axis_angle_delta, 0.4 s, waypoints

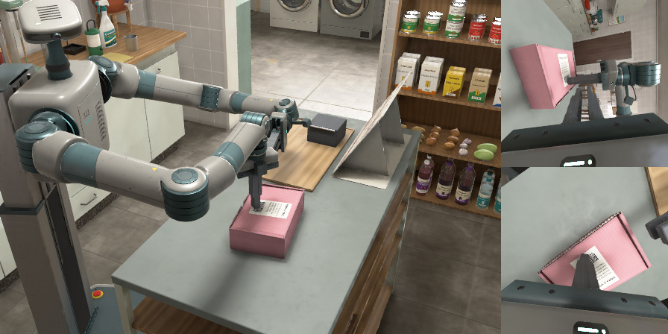R 610 -94 85, 0 0 -100, 86 52 1, 0. L 638 26 163, -24 -95 -19, -5 -18 98, 13. Base. Camera 682 -1358 992, -6 85 -52, 100 6 -1

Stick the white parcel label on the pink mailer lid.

right position: 0.0 0.0 1.2; rotation: 0.33 0.90 0.28 0.2
left position: 0.0 0.0 0.0; rotation: 0.91 -0.40 0.14 0.1
base: 0.0 0.0 0.0
